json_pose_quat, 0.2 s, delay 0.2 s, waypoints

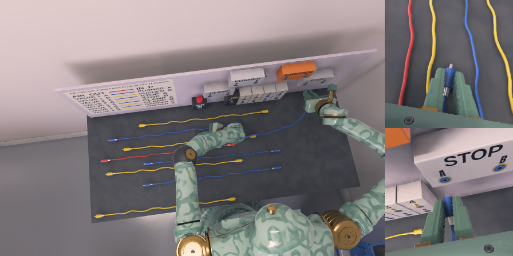R 616 -328 217, 71 1 -71, 0 -100 0, 13. L 529 146 16, 16 69 -70, 97 -23 -1, 13. Base. Camera 280 216 1305, 23 -3 -97, -13 -99 0
{"right": {"position": [0.616, -0.328, 0.217], "rotation": [0.003, -0.923, -0.001, -0.384], "gripper": 0.013}, "left": {"position": [0.529, 0.146, 0.016], "rotation": [0.242, -0.724, -0.572, -0.298], "gripper": 0.013}, "base": [0.000, 0.000, 0.000]}

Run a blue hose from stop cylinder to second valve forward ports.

{"right": {"position": [0.615, -0.328, 0.217], "rotation": [0.000, -0.922, 0.003, -0.386], "gripper": 0.000}, "left": {"position": [0.529, 0.146, 0.031], "rotation": [0.235, -0.726, -0.573, -0.299], "gripper": 0.000}}
